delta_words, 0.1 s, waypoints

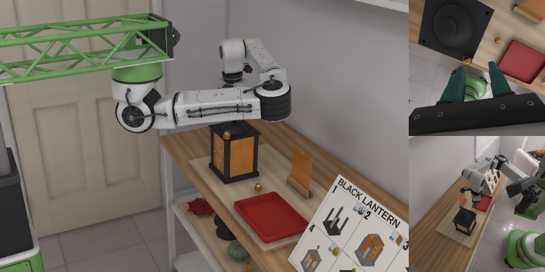R 100 640 1501, 7 100 6, 85 -3 -52, 42. Base. Camera 949, 0 44 90, 100 1 0

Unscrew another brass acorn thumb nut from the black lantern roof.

R left 22 down 27 away 8 tipnear 3 cw 11 tipleft 4 B500501500
